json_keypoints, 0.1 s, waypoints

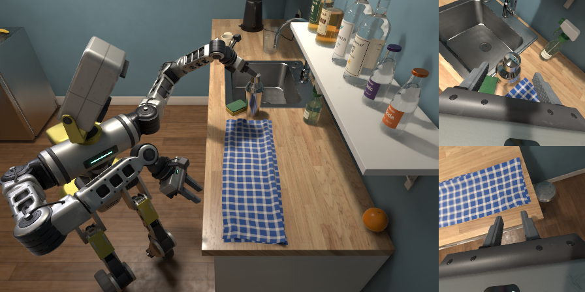R 423 139 1071, 50 43 -75, 65 -76 0, 35. L 133 698 1170, 13 75 -64, 99 -17 0, 85. Camera 859 -202 1775, -52 52 -68, 71 71 0
{"right": {"points": [363.7, 87.2, 1161.9, 405.7, 159.4, 1071.5, 441.3, 118.0, 1071.4]}, "left": {"points": [117.8, 607.6, 1247.3, 185.0, 689.0, 1169.7, 81.2, 707.0, 1170.2]}}

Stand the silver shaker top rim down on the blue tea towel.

{"right": {"points": [363.3, 87.1, 1161.6, 405.7, 159.5, 1071.5, 441.2, 118.0, 1071.4]}, "left": {"points": [118.1, 611.5, 1243.2, 185.3, 692.9, 1165.6, 81.6, 710.9, 1166.1]}}
